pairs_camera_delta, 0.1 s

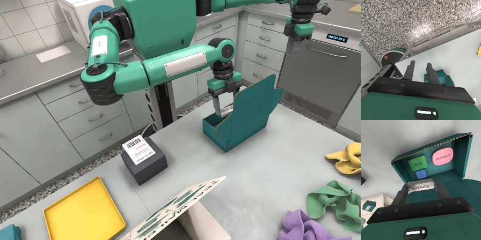R 171 -43 741, 21 86 47, 90 -36 25, 69. L 439 -265 809, 10 72 68, 6 68 -73, 32. Camera 625, -10 -72 -68

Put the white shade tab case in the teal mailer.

R: position x=+46 y=-6 z=+17 rotation rx=-0.4 ry=-3.3 rz=-3.0 grip=-6 | L: position x=+0 y=+0 z=+0
